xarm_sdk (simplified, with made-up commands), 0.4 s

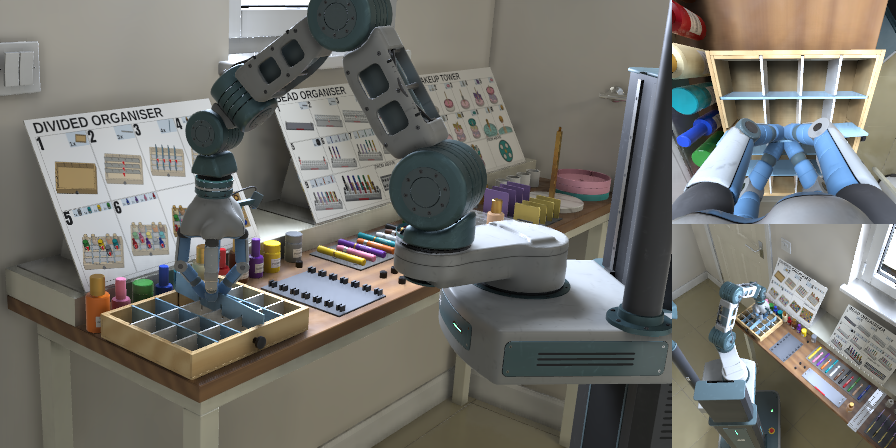R 526 -129 70, 1 1 -100, 2 100 1, 4, tips 0 -11 157, 12 0 157, 0 12 157, -12 0 156. Base. Camera 512 1222 589, -13 -95 -29, -99 12 5
arm.set_servo_cartesian([525.9, -129.2, 69.5, 179.5, 0.5, 178.9])
arm.set_gripper_position(20)
arm.move_thumb(0.0, -11.0, 156.7)
arm.move_index(12.0, 0.0, 156.8)
arm.move_middle(0.0, 11.9, 157.3)
arm.move_ring(-11.8, 0.0, 155.7)
base.move(0.0, 0.0, 0.0)

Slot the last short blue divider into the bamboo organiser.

arm.set_servo_cartesian([527.1, -130.2, 45.0, 179.1, 0.0, 178.9])
arm.set_gripper_position(0)
arm.move_thumb(0.0, -3.3, 152.9)
arm.move_index(-0.3, 0.0, 150.1)
arm.move_middle(0.0, -1.2, 150.2)
arm.move_ring(-1.3, 0.0, 150.3)
base.move(0.1, 0.0, 0.0)
